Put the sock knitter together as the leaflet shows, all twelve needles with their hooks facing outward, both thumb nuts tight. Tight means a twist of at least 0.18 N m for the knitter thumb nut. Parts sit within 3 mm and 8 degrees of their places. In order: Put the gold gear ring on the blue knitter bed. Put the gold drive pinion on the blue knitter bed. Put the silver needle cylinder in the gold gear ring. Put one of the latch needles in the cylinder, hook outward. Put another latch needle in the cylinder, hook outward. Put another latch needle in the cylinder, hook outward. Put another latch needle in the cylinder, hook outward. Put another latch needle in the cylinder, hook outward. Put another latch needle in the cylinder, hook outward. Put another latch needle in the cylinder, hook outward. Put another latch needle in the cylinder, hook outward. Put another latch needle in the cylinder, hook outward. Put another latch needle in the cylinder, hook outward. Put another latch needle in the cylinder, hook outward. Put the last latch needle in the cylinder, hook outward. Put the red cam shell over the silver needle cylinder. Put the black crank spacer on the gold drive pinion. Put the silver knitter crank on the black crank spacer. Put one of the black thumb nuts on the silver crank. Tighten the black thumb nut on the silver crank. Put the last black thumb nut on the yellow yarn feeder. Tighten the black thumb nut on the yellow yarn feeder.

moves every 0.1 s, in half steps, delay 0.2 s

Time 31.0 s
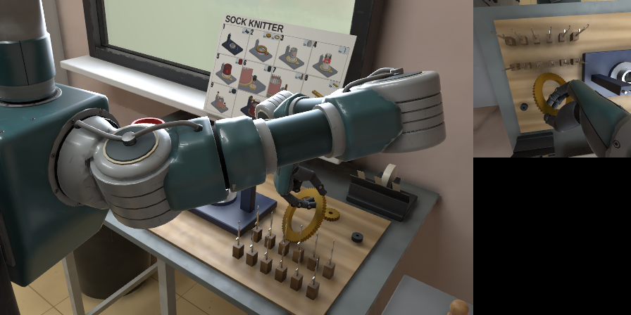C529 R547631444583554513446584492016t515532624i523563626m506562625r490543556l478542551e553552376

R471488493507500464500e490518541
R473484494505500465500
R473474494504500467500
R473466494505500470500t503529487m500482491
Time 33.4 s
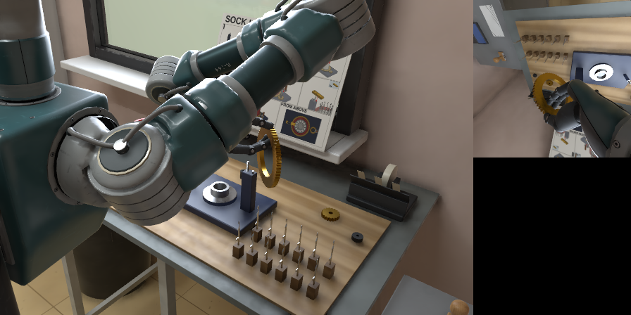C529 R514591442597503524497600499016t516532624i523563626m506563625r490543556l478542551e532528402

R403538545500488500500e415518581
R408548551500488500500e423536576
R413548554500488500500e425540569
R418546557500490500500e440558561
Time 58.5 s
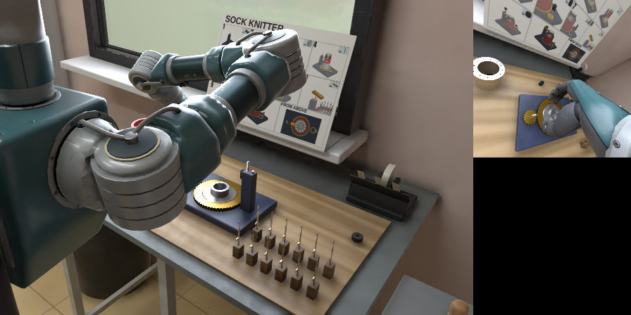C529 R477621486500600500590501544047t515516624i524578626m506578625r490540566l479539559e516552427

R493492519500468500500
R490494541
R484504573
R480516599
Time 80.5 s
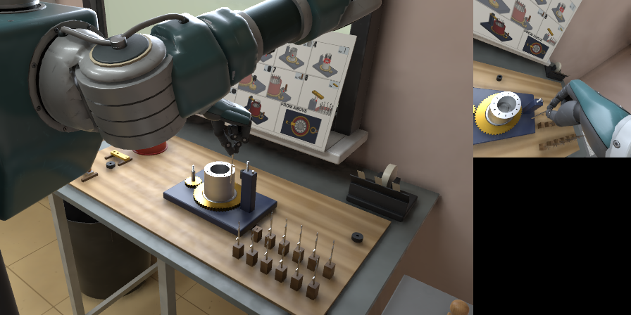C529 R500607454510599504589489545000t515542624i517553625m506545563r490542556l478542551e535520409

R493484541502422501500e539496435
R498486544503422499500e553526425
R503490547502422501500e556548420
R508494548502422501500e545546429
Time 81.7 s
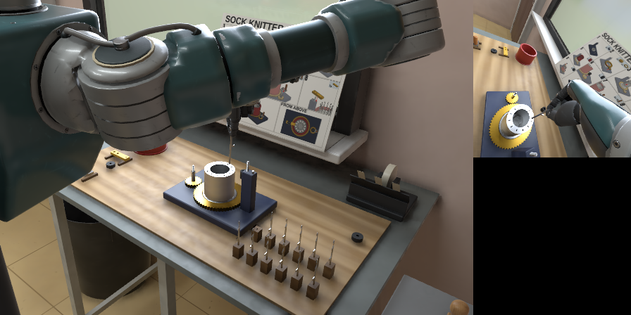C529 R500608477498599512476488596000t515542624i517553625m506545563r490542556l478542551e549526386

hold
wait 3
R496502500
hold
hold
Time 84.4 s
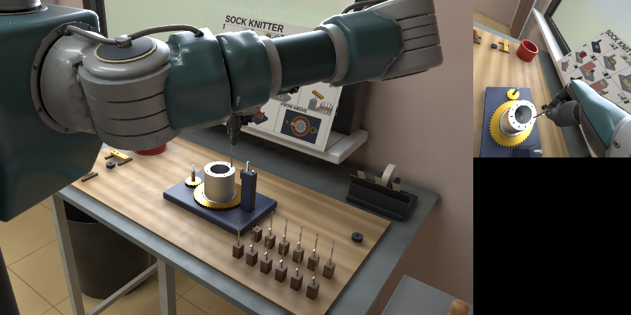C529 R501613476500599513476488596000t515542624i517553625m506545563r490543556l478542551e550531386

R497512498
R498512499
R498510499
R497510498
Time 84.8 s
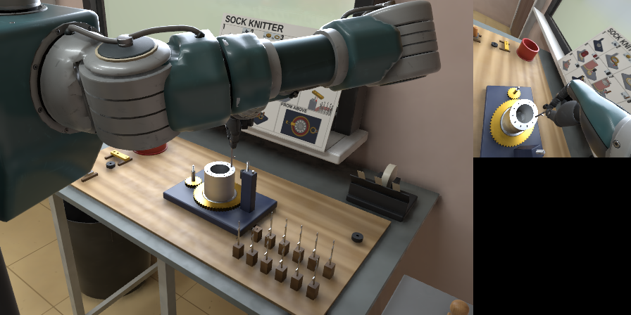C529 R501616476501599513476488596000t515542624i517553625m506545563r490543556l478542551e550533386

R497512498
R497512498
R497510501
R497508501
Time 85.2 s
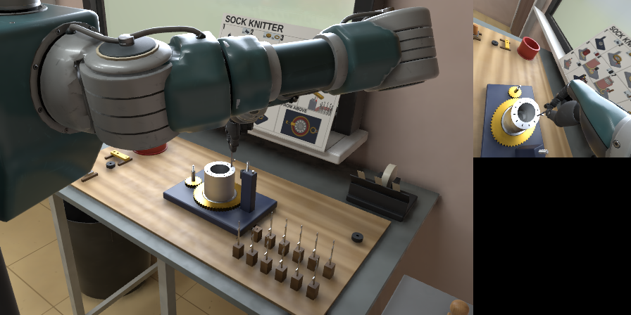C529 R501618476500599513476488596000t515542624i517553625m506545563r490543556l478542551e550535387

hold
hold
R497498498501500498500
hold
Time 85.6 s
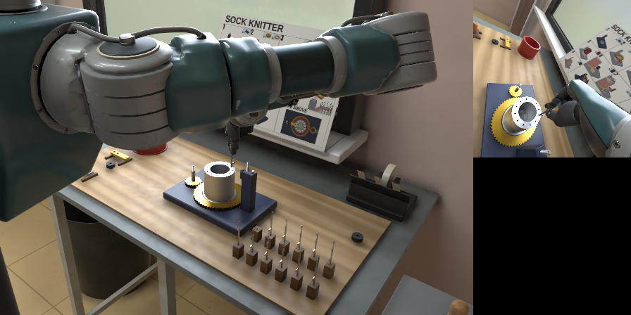C529 R501619476500599512476488596000t515542624i517553625m506545563r490543556l478542551e550537387

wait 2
Rt502506499i501494498
R497498501t499500500i500499500
R497496501t500499500i500501500
R497494498t500499500i500502500
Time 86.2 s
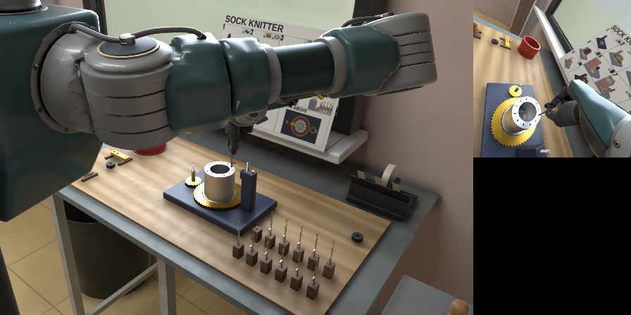C529 R501619476501599513476488596000t515541624i517553625m506545563r490543556l478542551e551537387

R497492498t501498499
R498492499t501498500i500503500
Rt500494500i499505500m500500502r500498504l500499502
Rm500499507l501497503
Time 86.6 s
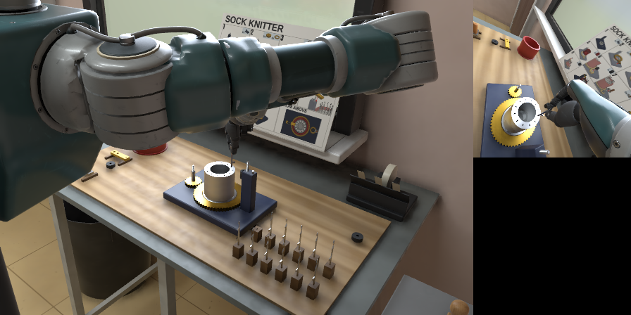C529 R501618476501599513476488596000t515540624i517555626m506545563r490543556l478542551e551536387

Rm500500505r500498507l500498505
Rt500498500m500500503r500499505
R497496498t500498500i500501500m500499504r500499504l500500503
R496476495500506500500r500500502
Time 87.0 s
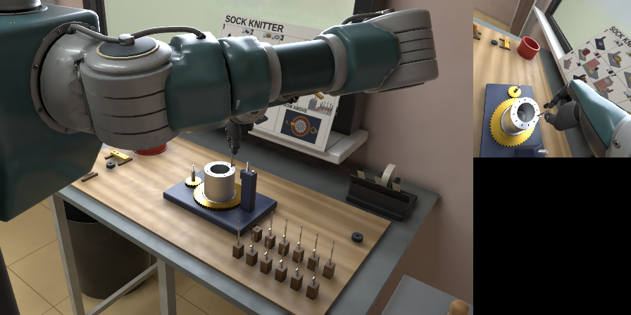C529 R501618476501599513476488596003t515534624i516560626m507544568r490541560l479539554e551536387

R499456490500514500500m500499504r500500502l501500502
R505456477500536500500r500500502e506492480
R514472464497560501500m500501502l500500502e506512483
R518490457499572502500e503522492
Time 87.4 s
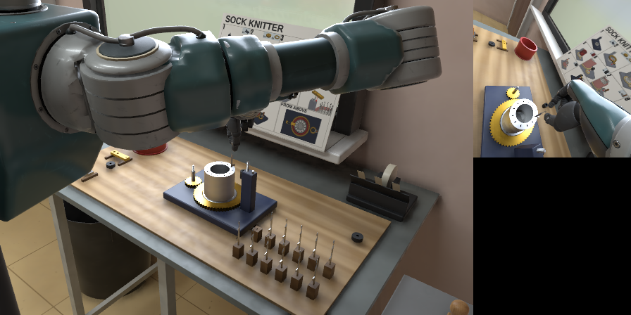C529 R501613475501599513480488597004t515532624i516561626m507543572r490540564l478539558e551534385

R520502458500574500500l500500501
R517506459500574500500
R517506459500576500500
R516510456500576500500
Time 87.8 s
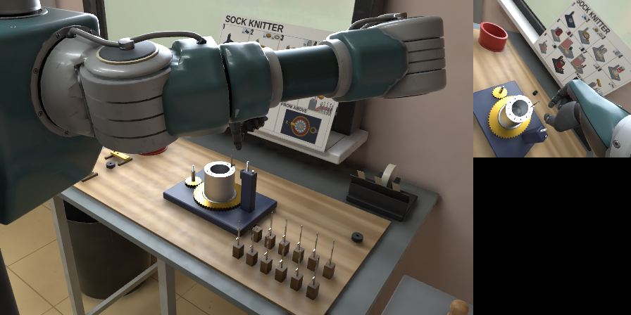C529 R505610467506599511525488596005t515532624i516561626m507544574r490540566l478539559e552537383

R516514456497576501500
R516516456497574501500
R518518457498574499500
R519520455500576500500e484514532
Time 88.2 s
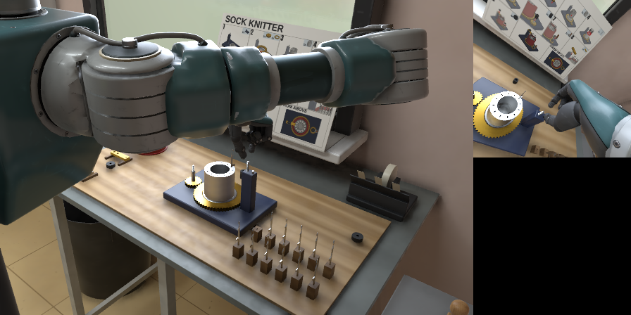C529 R509612458509599507571489570005t515532624i516561626m507544574r490540566l479539560e550542389

R516522456500576500500e481496538
R516524456500576500500e480478539
R517528459498576499500e481476538
R520526458498576499500
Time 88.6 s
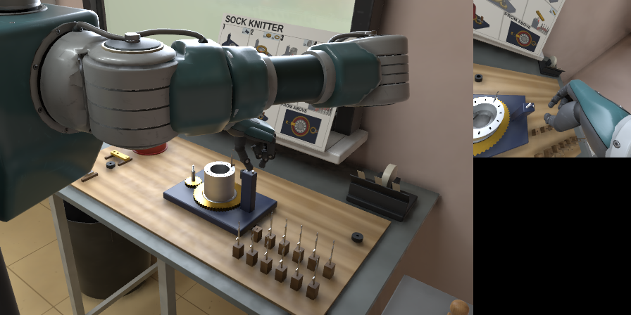C529 R514616449510599502596490525005t515532624i516561626m507544574r490540566l479539560e547544396

R520524458500576500500
R519526455500574500500
R519526455500572500500
R515538462500562500500e492466516
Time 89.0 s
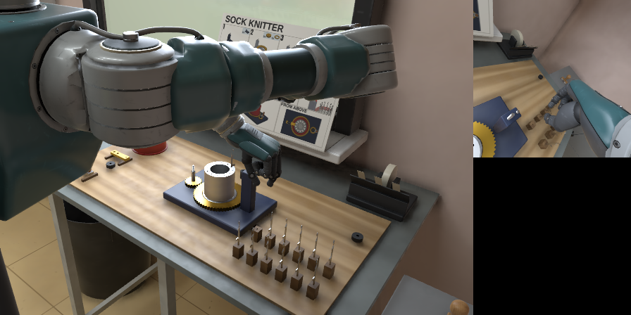C529 R518621440510599497595490472005t515532624i516561626m507544574r490540566l479539560e544544400

R511550471500550500500e488468523
R506546487501528498500
R501544491499510502500
R499526497
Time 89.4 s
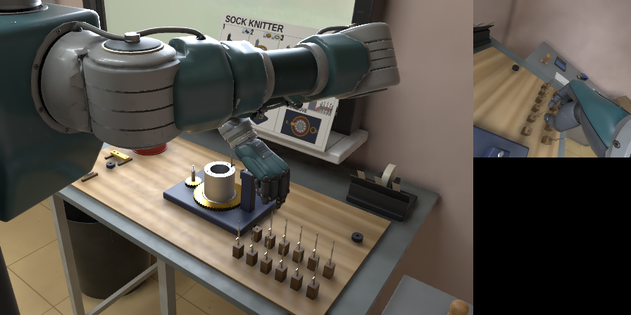C529 R522629433508599494574490433005t515532624i516561626m507544574r490540566l479539560e544543401

hold
hold
hold
hold
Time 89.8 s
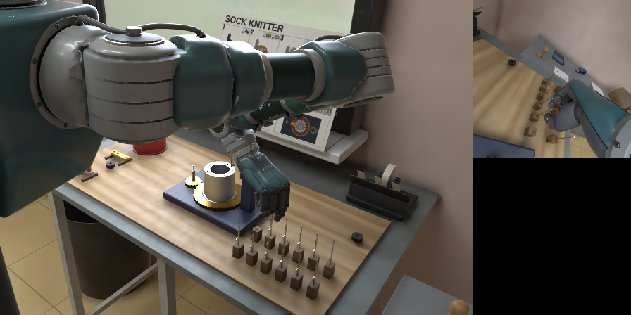C529 R522635432507600493571490430005t515532624i516561626m507544574r490540566l479539560e543547401

Rt500502500i500496500
R500498500t500504500i500494500
Rt500504500i500494500
Rt500504500i501494500
Rt500504500i501494499
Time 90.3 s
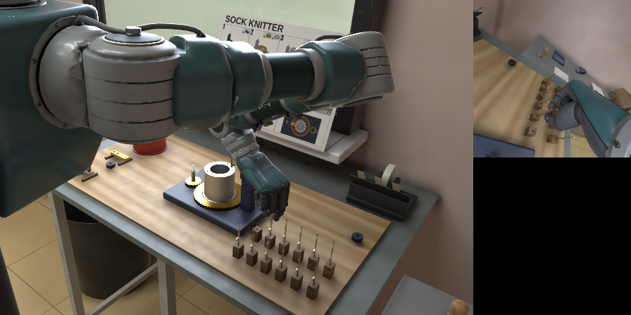C529 R522635432507600493571490430001t515535624i516557626m507544574r490540566l479539560e543547401

Rt500504500
Rt500504500
Rt500503499i500497499
Rt500507497i501491497m500500498r500500498l500500498
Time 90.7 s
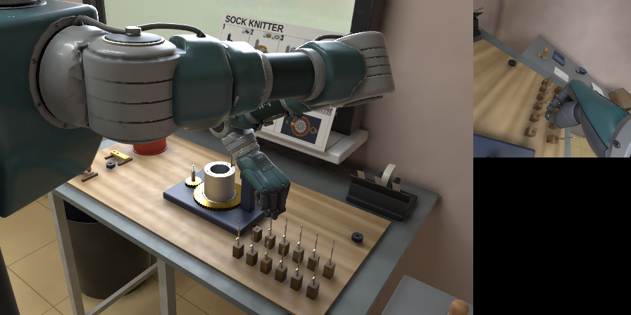C529 R522635432507600493571490430000t515538625i517552626m507544574r490540566l479539560e543546401

Rt501511496i502486495m500500497r500500497l501500497
R498496499t501511496m500500497
R498476499t502512496m500500497r500500497l501501497
R497452501m500500497r500500497
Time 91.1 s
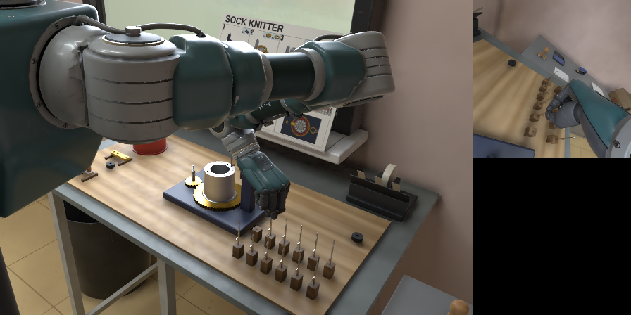C529 R522635432507600493571490430000t515539624i517551625m507544573r490540564l479539558e543546401

R497430501m500500497l500500498
R494420501500494500500m500500497r500500497l500500498
R488416516500476500500e494426506
R480420532498454499500m500500497r500501497l500501498e484420518
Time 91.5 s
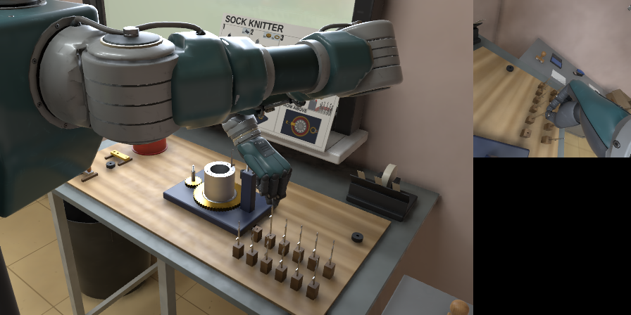C529 R522624432507600493571490431000t515539624i517550625m507544568r491540561l479540555e545542399

R474430545499438497500e481434519
R471442545498430499500m500500497l500501498e484450511
R471448545498426499500r499501499e488456504
R471450545501426498500e493460496
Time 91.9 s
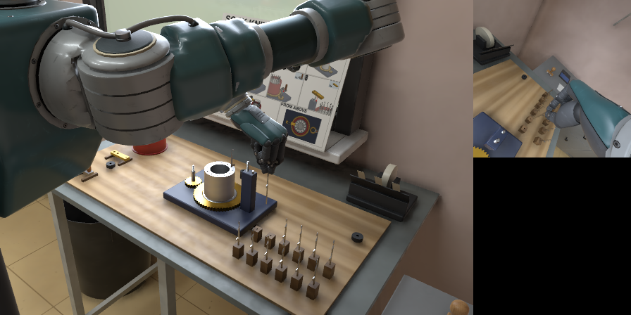C529 R519609439509599496590490458000t515539624i517550625m507544565r491541558l479541552e542528401

R470452547501426498500m500501499r499501499l500501499e494458491
R470454550500428500500e502466482
R470460550500428500500e509478475
R472464548501426498500r500502499e516486468
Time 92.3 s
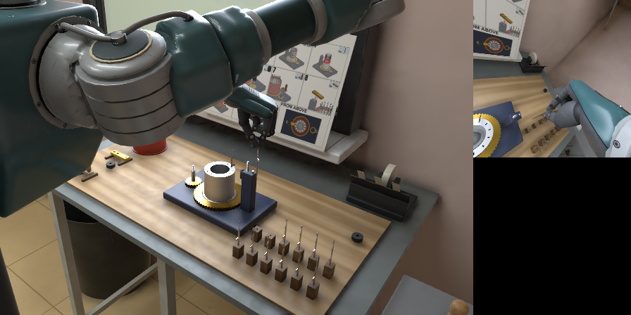C529 R513599449511599500599489510000t515539624i517550625m507545563r490542557l478542551e540519401

R473470547501426498500e515484465
R473474547503426499500e515486462
R471482545502426501500
R471492545502426501500
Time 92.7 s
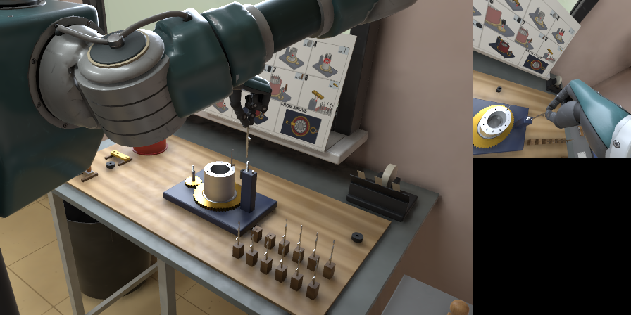C529 R508592460510599506581489558000t515539624i517550625m507545563r490543556l478542551e542515396

R473504547502428501500
R476514544502434501500
R483528530502456501500
R490538512502478501500
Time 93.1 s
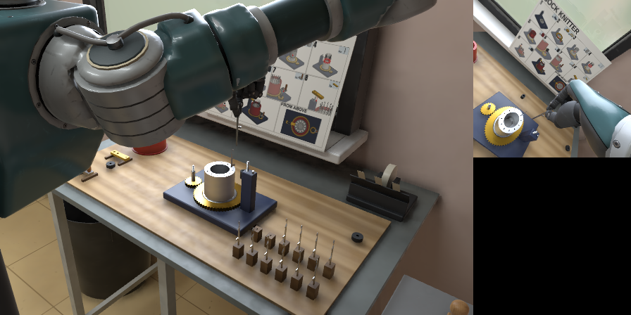C529 R503591470506599510541488590000t515539624i517550625m507545563r490543556l478542551e545514390

R494542501
R498540499
R498538499e501520510
R498536499
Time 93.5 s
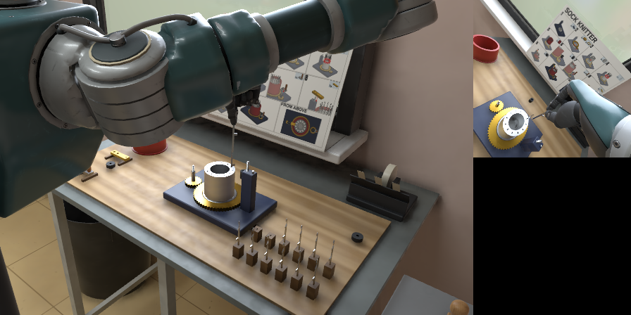C529 R501599473504599511527488596000t515539624i517550625m507545563r490543556l478542551e547519390

R496534500
R497534498
R497520498
R498508499
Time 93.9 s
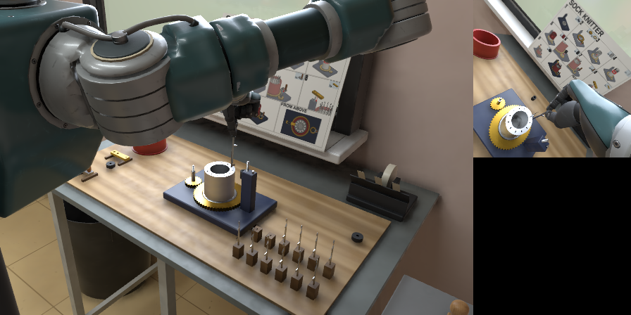C529 R501605473504599512527488595000t515539624i517550625m507545563r490543556l478542551e547523392

hold
hold
hold
R496500495498500496500t503513495
R495502492496500495500
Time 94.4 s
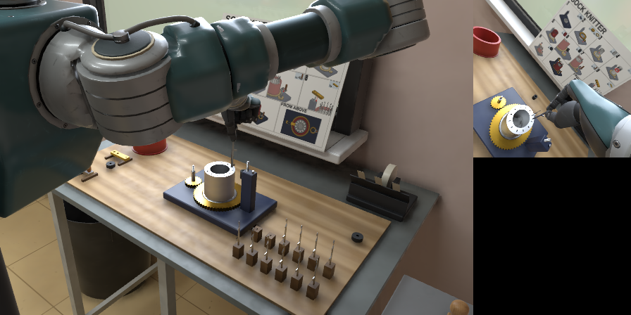C529 R501608473504599512527488595000t515539624i517550625m507545563r490543556l478542551e547525392

R494504494
hold
R497502498
R497504498
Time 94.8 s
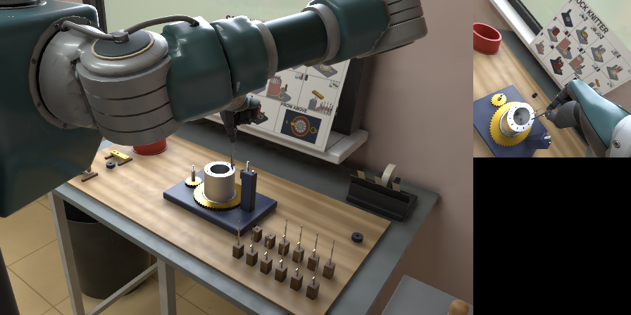C529 R501609472506599510527489596000t515539624i517551625m507545563r490543556l478542551e546525393

hold
R497504501
R497504501
hold
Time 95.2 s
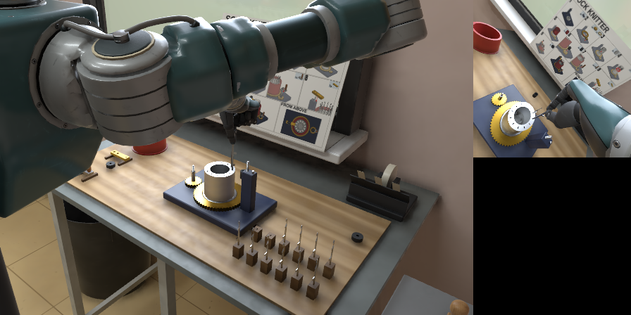C529 R501610472506599510527489596000t515539624i517551625m507545563r490543556l478542551e546526394

R497504498
R497506498
R497510498
R497510501
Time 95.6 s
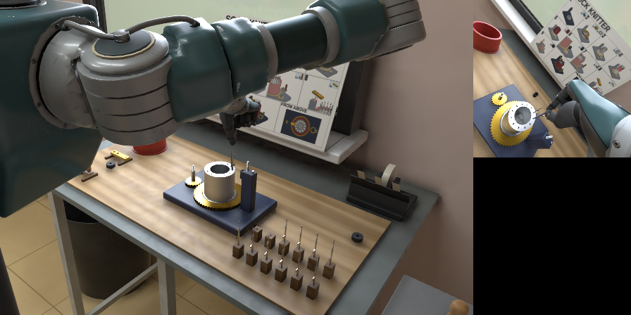C529 R501611471506599510527489596000t515539624i517551625m507545563r490543556l478542551e546526394

R497510501
R498510499
R497512498
R497512498
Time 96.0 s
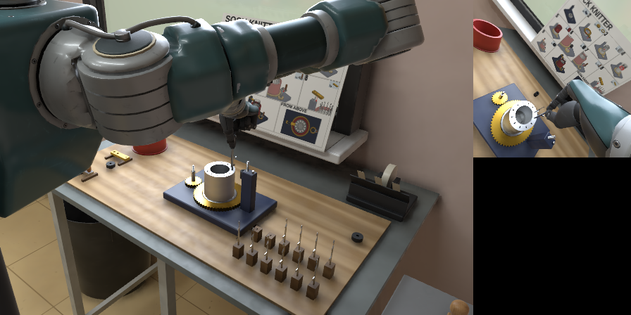C529 R501613472506599510527489596000t515539624i517551625m507545563r490543556l478542551e546528394

R498510499
R498510499
R497510498
R496510500
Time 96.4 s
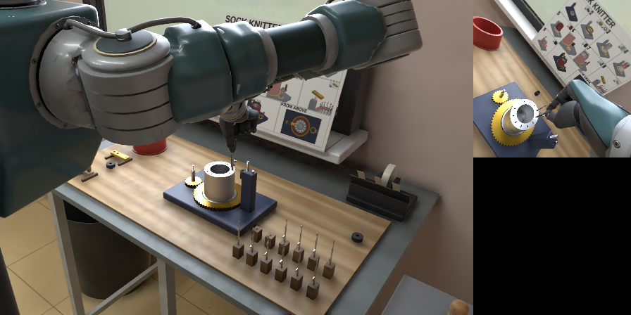C529 R501615472506599510527489596000t515539624i517551625m507545563r490543556l478542551e546529395

R497506501
hold
hold
R497498498t502509497i502491497
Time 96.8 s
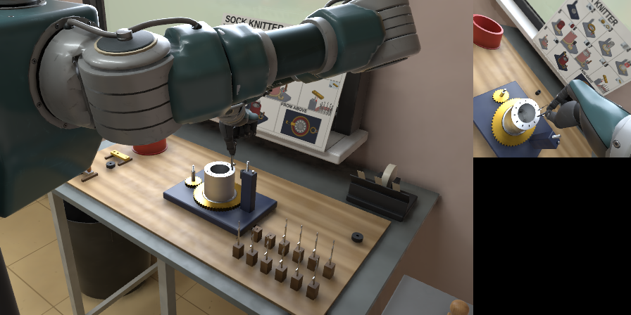C529 R501617472506599510527489596000t515539624i517551625m507545563r490543556l478542551e546531395

R497496498t501503499i501497499
R498494499t500499500i500501500
R497494501t500499500
R496494500t500499499i499503500
R496494500t500499499i499504500
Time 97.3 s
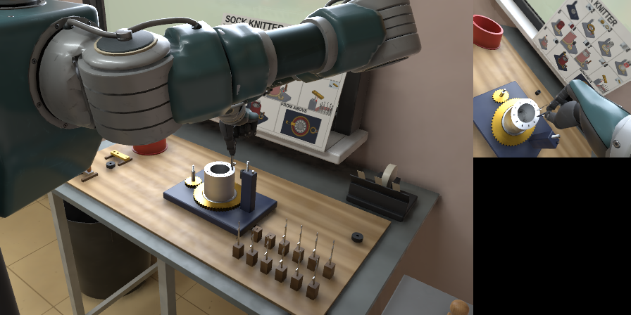C529 R501617472506599510527489596000t515537624i517550625m507545563r490543556l478542551e546531395

R497494498t500496500i498510500m500500502r500499501l500499501
Rt500494500i498517500m500499505r500499502
Ri498514500m500500506r500498506l501498505
Rt500499501i499505500m500500503r500499504l501499504
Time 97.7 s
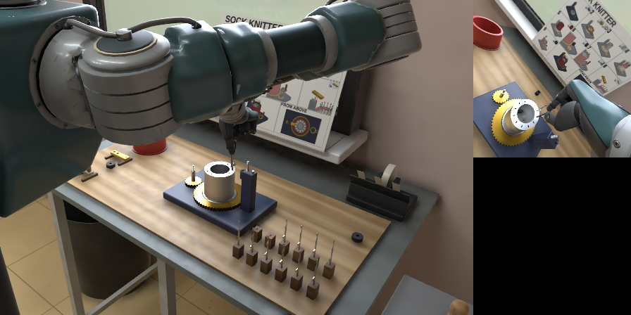C529 R501616472506599510527489596000t515534624i516554626m507545564r490543556l478541551e546530395

Rt500502500i500498500m500498504r500498507l501499506
R497496501m499499506r500499506l500499505
R498474499500502500500t500501500m500499504
R502454494500510500500m500500502
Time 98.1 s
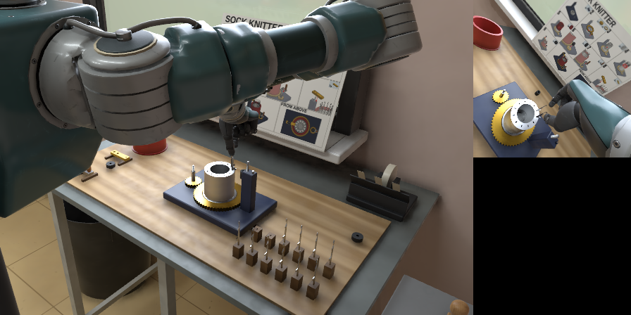C529 R501616472506599510527489596007t515531624i515563626m507544569r490541561l479540556e546530395

R512460474500532500500m500500501e501474491
R522482455500554500500
R530504446500570500500
R531518444500576500500
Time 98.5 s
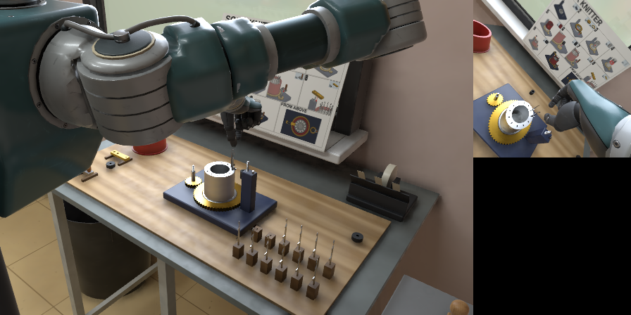C529 R503609468507599509541489591005t515532624i515562625m506543574r490540566l478539560e546526393

R531526444498576499500
R532526442498576499500
R535526442500578500500e497530512
R535526442500578500500e496532510
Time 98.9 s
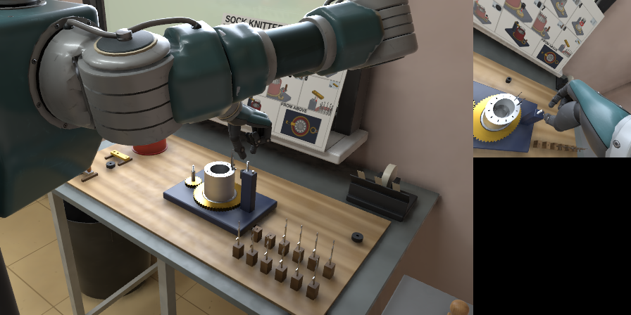C529 R510612457510599505581489558005t515532624i515562625m506543574r490540566l478539560e546530396

R535528442500578500500e501532503
R534526443500578500500e506540494
R534526443500578500500e507526493
R533528441500576500500e505512492
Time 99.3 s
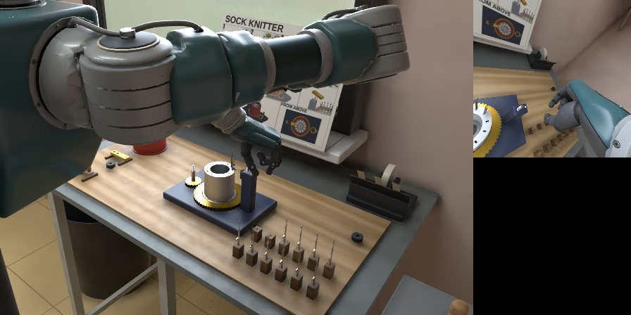C529 R518618445510599500599490507005t515532624i515562625m506543574r490540566l478539560e545537398

R535526442500576500500e509512482
R534526443500574500500e512510477
R528538452500564500500e507510485
R521550464500550500500e503520492
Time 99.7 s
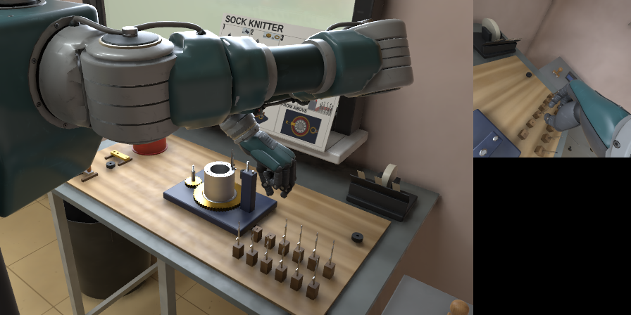C529 R525623433508600496589490455005t515532624i515562625m506543574r490540566l478539560e547541395

R510552478498530499500
R502544489
R498524499
R497508501
